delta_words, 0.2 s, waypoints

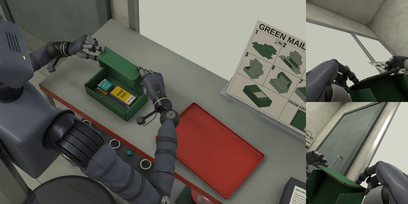R -42 1195 926, -41 50 76, -16 -86 48, 28, tips 13 19 124, 16 80 125, 6 44 70, -10 41 62, -21 40 56. L -203 1199 1043, 94 28 -19, -27 96 10, 27, tips 13 -18 124, 15 -77 126, 6 -44 73, -10 -40 64, -21 -39 58. Base. Camera 1370, 0 83 56, 100 -1 0

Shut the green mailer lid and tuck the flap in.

R left 1 down 4 away 2 tipaway 1 cw 1 tipleft 1 open 4t502495501i499499500m500500505r500499503l500500502 L right 2 down 1 near 1 tipnear 1 tipright 1 close 18t502493499i500507499m500500497r500500498l500500498 B500500500
